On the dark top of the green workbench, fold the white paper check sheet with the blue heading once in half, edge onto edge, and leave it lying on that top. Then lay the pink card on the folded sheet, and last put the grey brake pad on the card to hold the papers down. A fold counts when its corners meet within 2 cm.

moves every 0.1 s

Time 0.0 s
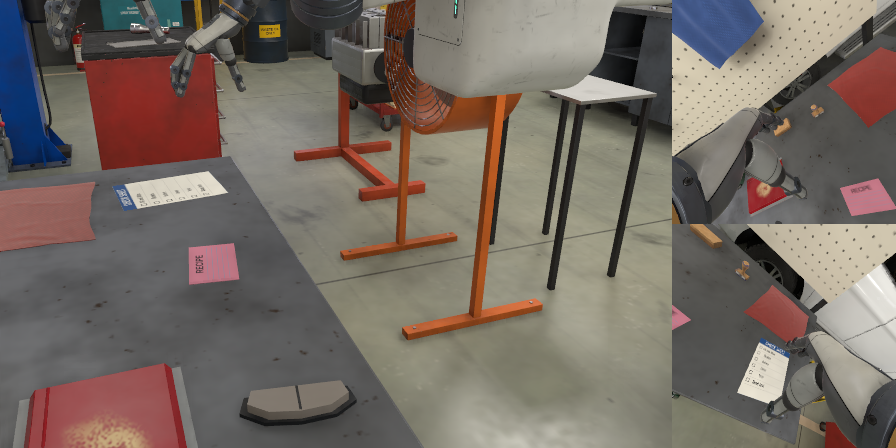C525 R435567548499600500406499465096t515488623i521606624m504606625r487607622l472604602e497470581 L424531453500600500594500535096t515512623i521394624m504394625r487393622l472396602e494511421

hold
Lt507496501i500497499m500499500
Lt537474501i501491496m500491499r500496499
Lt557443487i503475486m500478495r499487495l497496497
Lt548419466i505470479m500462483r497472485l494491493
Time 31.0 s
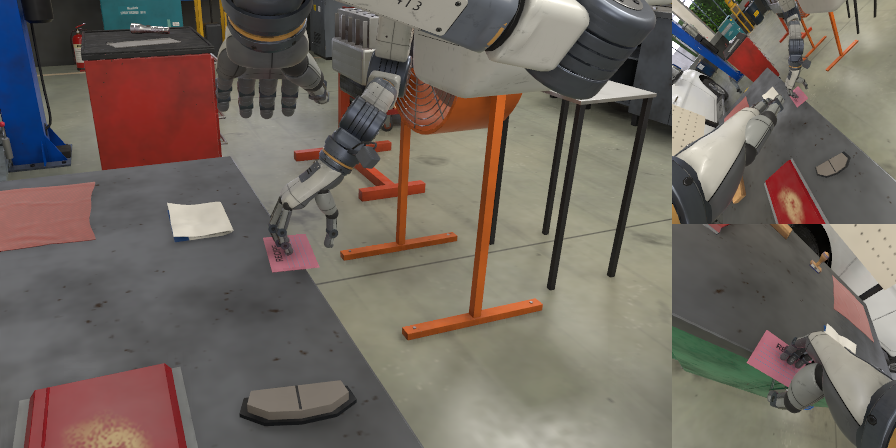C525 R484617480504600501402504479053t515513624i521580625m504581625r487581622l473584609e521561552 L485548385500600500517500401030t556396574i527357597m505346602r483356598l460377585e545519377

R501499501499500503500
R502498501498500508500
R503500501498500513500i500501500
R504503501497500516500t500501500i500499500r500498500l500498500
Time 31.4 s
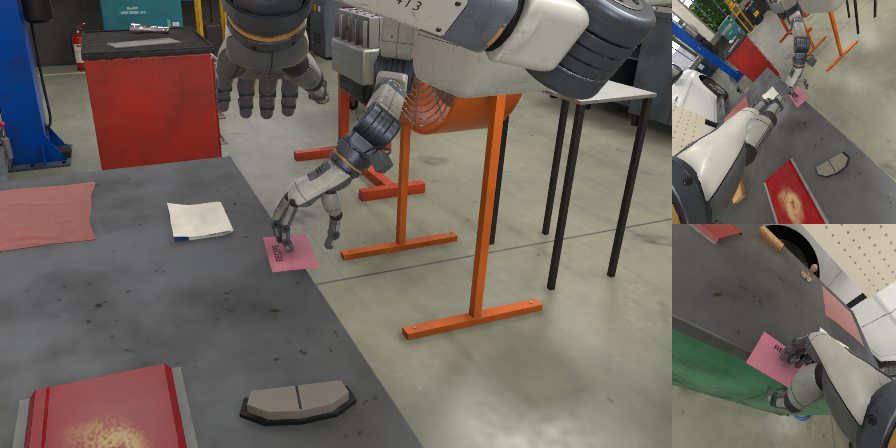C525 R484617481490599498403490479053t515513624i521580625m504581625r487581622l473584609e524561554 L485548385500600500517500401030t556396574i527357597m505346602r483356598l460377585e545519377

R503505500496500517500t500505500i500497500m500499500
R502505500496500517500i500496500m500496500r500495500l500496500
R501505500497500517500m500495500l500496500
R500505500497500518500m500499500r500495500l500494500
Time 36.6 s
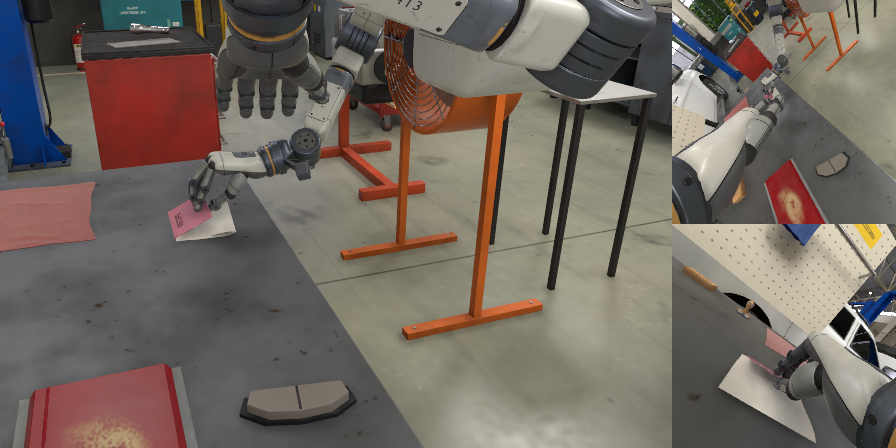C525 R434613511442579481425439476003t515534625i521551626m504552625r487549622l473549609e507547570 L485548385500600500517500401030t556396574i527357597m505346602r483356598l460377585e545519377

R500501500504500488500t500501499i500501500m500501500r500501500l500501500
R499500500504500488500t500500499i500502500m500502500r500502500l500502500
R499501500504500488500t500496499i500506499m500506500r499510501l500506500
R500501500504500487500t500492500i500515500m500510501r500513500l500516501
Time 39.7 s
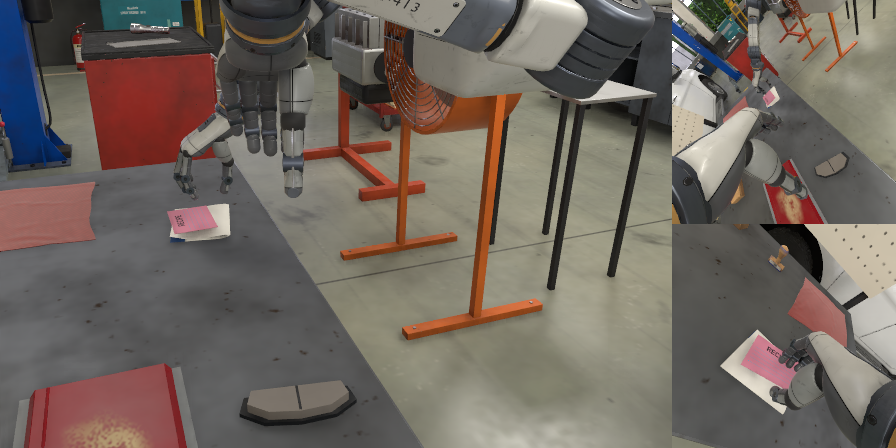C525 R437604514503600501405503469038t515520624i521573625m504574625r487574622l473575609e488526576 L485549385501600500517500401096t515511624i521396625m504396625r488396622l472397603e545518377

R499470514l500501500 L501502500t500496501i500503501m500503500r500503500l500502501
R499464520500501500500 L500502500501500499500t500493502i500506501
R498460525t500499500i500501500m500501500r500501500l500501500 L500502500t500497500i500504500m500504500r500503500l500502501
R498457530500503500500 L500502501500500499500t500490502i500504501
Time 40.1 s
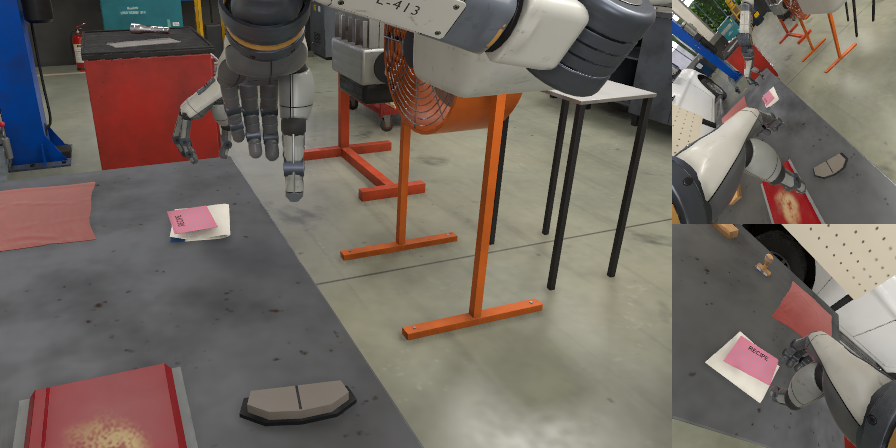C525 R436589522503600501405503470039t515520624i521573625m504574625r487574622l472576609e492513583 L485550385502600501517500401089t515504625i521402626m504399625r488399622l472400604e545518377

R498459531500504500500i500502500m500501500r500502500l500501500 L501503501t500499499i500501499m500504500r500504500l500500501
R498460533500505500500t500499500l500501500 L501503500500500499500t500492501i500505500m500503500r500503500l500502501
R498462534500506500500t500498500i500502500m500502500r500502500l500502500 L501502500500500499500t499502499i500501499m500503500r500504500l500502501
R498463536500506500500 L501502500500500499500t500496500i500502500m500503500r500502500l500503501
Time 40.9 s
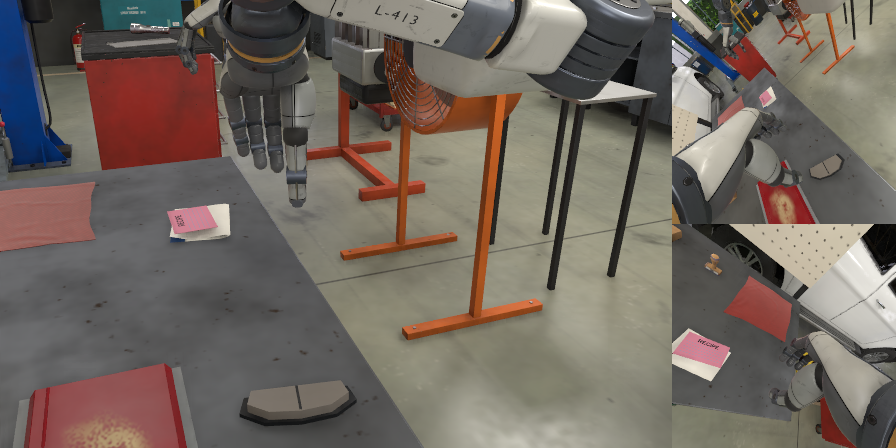C525 R434555553501600500401501488046t515517624i521577625m504577625r487578622l472580609e512484591 L486552385505600501517500401069t515493626i521411626m504408625r488407622l473406607e545519377

R498465540500508501500t500497500i500502500m500502500r500502500l500502500e526495503 L500502500500500499500t500496499i500501500m500503500r500504500l500502501
R498467539500508500500t500498500e520498502 L501502500500500499500t500505499i500498500r500502500
R499470536500507500500e514501501 L501503500l500502501
R499481522500504500500 L500502500500500499500
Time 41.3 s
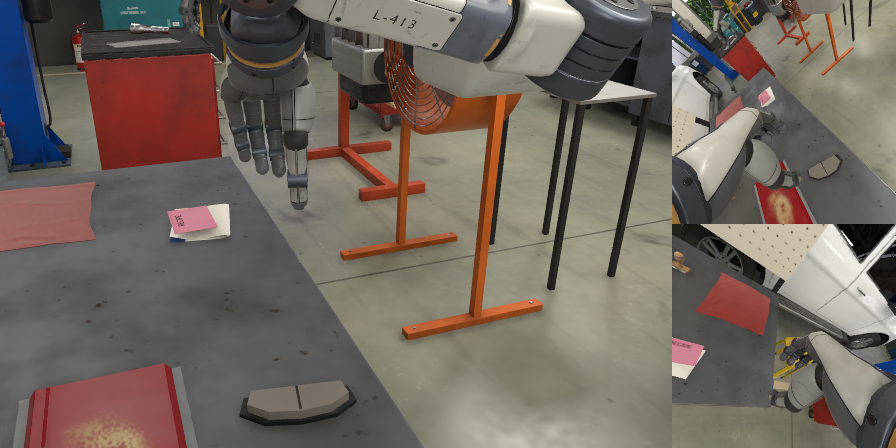C525 R433540570500600500400500499050t515514624i521579625m504579625r487580622l472581609e521483592 L486553385506600501517500401069t515494625i521411626m504410625r488410621l472408608e545519377

R500494508
hold
hold
hold
hold
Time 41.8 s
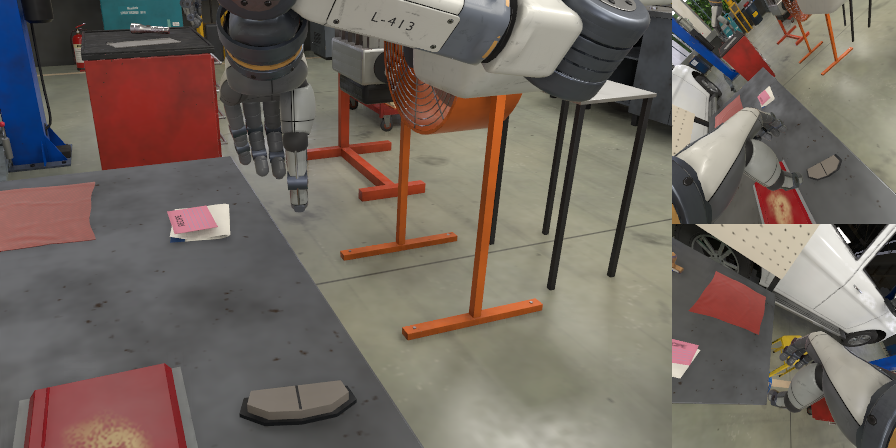C525 R433538572500600500400500500050t515514624i521579625m504579625r487580622l472581609e522483592 L486553385507600501517500401070t515495624i521411626m504410625r488410621l473409609e544520377

R500503500 L500502500
R500507500e500508500 L500507500e501506500
R500513499e500515500 L500513500e500513500
R500517499e500519500 L500518500e500518500
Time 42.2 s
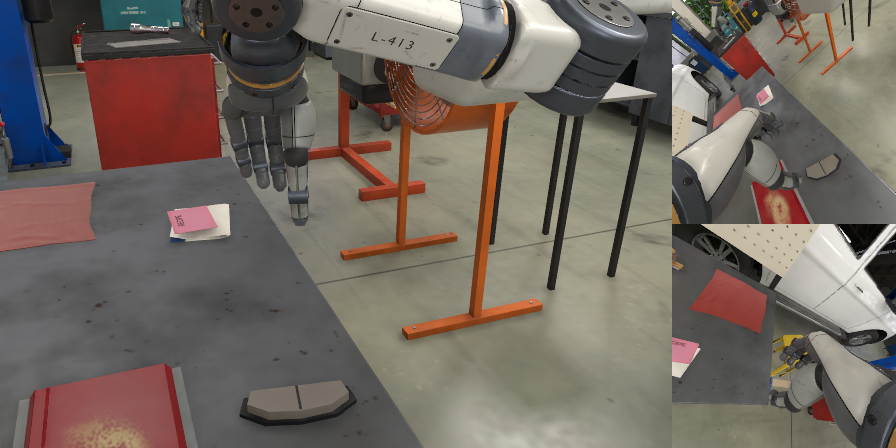C525 R433543572500600500400500500050t515514624i521579625m504579625r487580622l472581609e522486593 L487557385507600501517500401070t515495624i521411626m504410625r488410621l473409609e544522377

R499521500e500519500 L500521500e501520500
R500526500e499521500 L500526500e501522500
R500523500e500521500 L500523500e500522500
R500522500e500522500 L500522500e500522500
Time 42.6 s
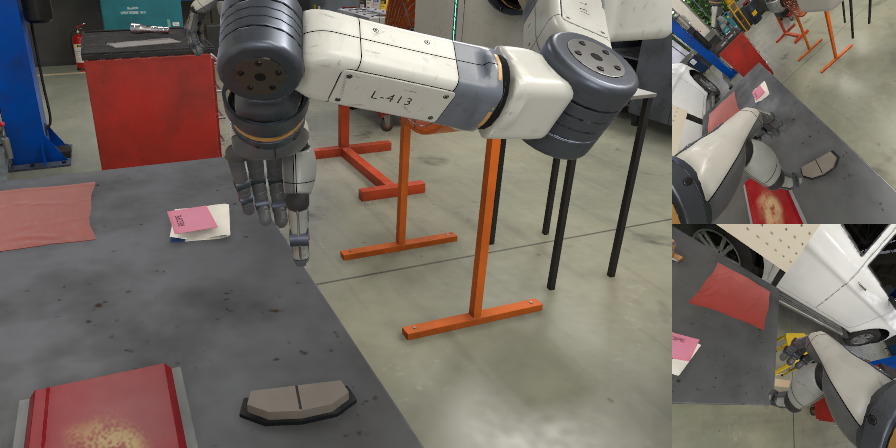C525 R433553572500600500400500500050t515514624i521579625m504579625r487580622l472581609e522495593 L487568385507600501517500401070t515495624i521411626m504410625r488410621l473409609e545532377

R500521501e500522500 L500521500e500522500
R500522501e500522500 L500522500e500522500
R500522500e500521500 L500522500e500522500
R500522500e500521500 L500522500e500521500
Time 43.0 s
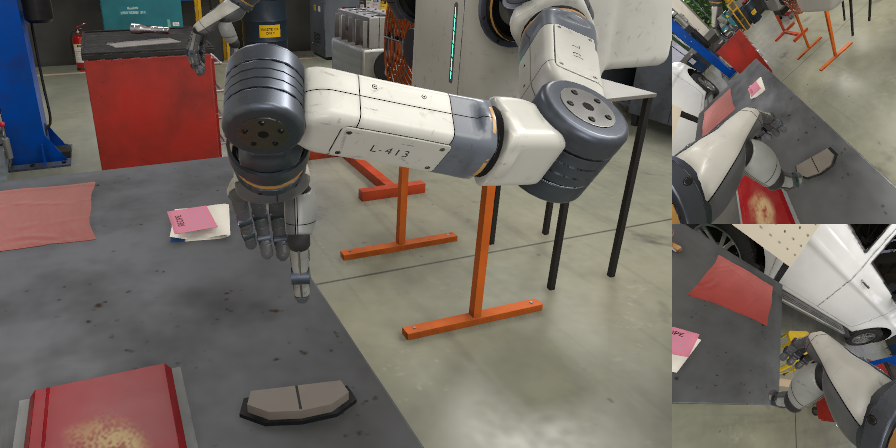C525 R433563572500600500400500500050t515514624i521579625m504579625r487580622l472581609e522505592 L487578385507600501517500401070t515495624i521411626m504410625r488410621l473409609e545542377

R500519500e500521500 L500520500e500520500
R500520500e500521500 L500520500e500520500
R500520500e500520500 L500520500e500520500
R500520500e500520500 L500519500e500520500
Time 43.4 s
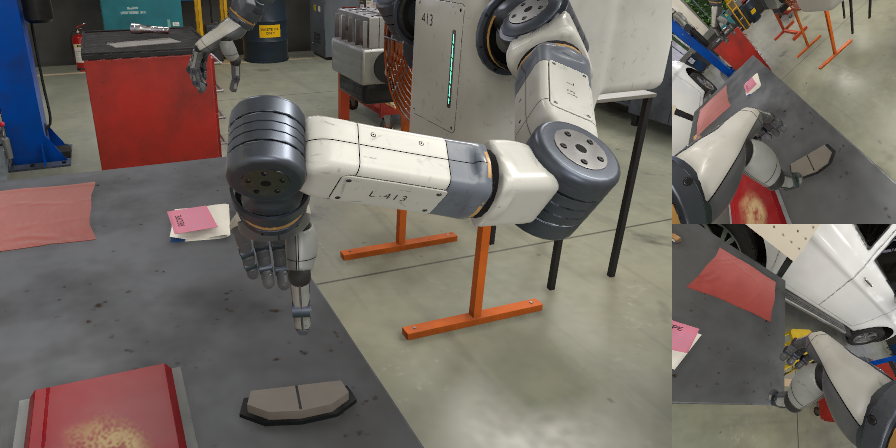C525 R433572572500600500400500500050t515514624i521579625m504579625r487580622l472581609e522514593 L487587385507600501517500401070t515495624i521411626m504410625r488410621l473409609e545551377

R500520500e500520500 L500519500e500520500
R500519500e500520500 L500519500e500520500
R500519500e500520500 L500520500e500520500
R500520500e500520500 L500521500e500521500
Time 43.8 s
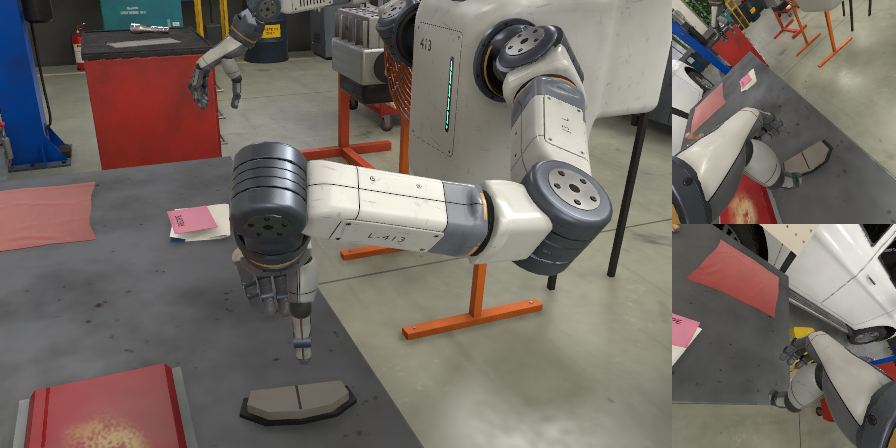C525 R433581572500600500400500500050t515514624i521579625m504579625r487580622l472581609e522523593 L487595385507600501517500401070t515495624i521411626m504410625r488410621l473409609e545559377

R500521500e500520500 L500521500e500521500
R500521500e500521500 L500520500e500520500
R500518500e501520500 L500518500e500519500
R500515500e501520500 L500515500e500518499
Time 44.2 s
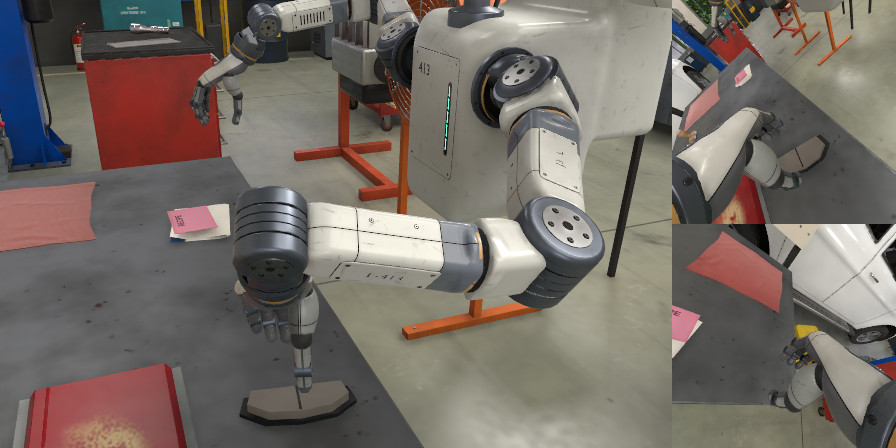C525 R433589572500600500400500500050t515514624i521579625m504579625r487580622l472581609e522532593 L487604385507600501517500401070t515495624i521411626m504410625r488410621l473409609e545568377

R500510500e501515500 L500510500e499513499
Le500506500
hold
hold
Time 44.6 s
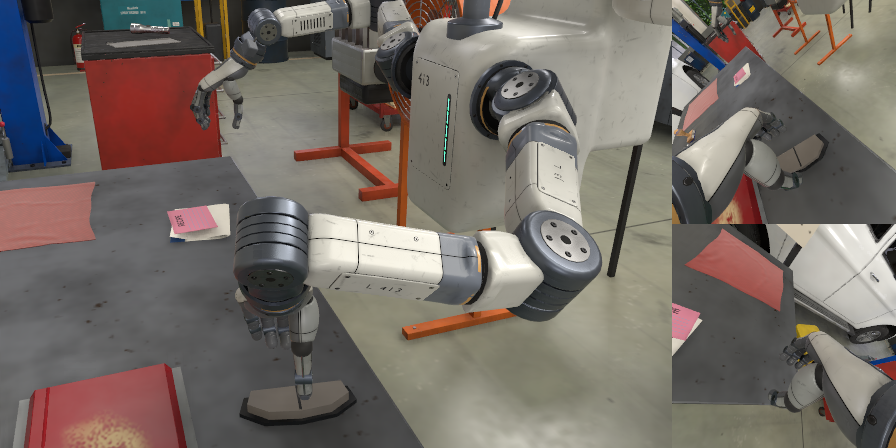C525 R433591572500600500400500500050t515514624i521579625m504579625r487580622l472581609e522536592 L487605385507600501517500401070t515495624i521411626m504410625r488410621l473409609e544572377

hold
hold
L500519500
L499535500501499500500t500497500i500503500m500503500r500503500l500502501
L499533500t500491500
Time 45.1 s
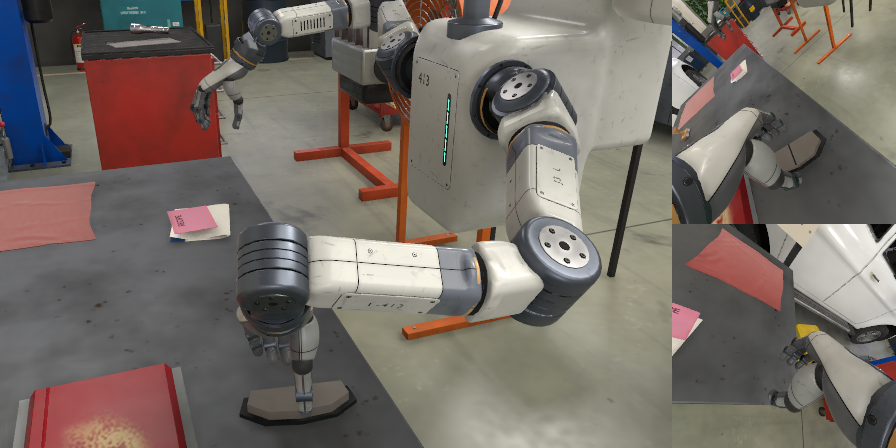C525 R433591572500600500400500500050t515514624i521579625m504579625r487580622l472581609e522536592 L486613385507600501517500401069t515495624i521411626m504411625r488411621l472409609e545574378

L500520500t500498500
L501509501t500490500i500505500m500504500
Lt500503500i500500499m500501500
L500501499i500499500
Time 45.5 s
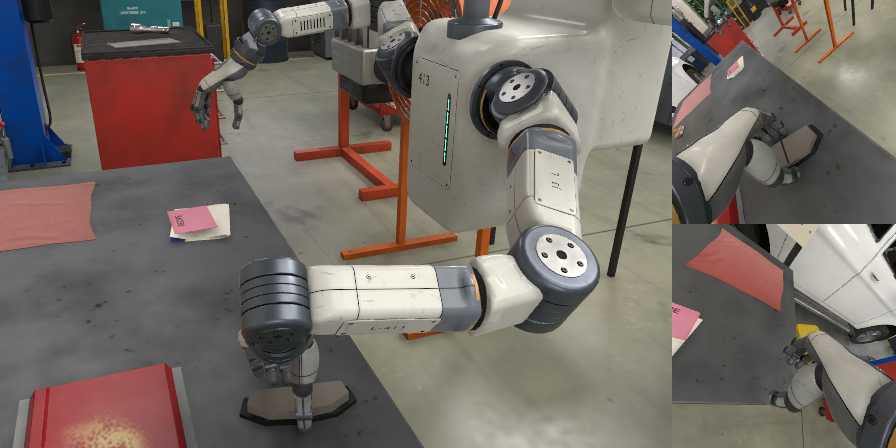C525 R433591572500600500400500500050t515514624i521579625m504579625r487580622l472581609e522536592 L486618385507600502517501402058t515488625i521416625m504414625r488413621l472411609e546576378

L500501499t500502500i500505500m500505500r500505500l500504500
Lt500501500i500505500m500505500
Li500505500m500505500r500505500l500504500
Li500505500m500505500r500505500l500504500
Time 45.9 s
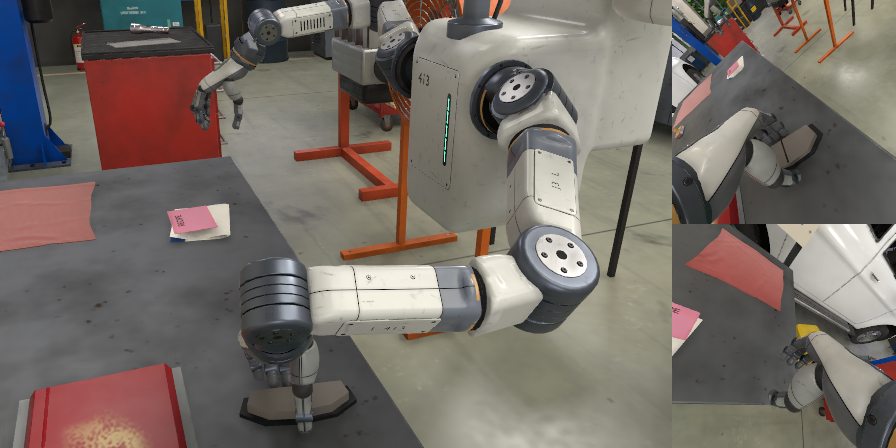C525 R433591572500600500400500500050t515514624i521579625m504579625r487580622l472581609e522536592 L486618385507600502517501402058t515491625i521420625m504418625r488418622l473415609e545576378

Li500505500r500505500l500504500
Li500505500m500505500r500505500l500504500
Li500505500m500505500r500505500l500504500
Li500501500r500505500l500504500
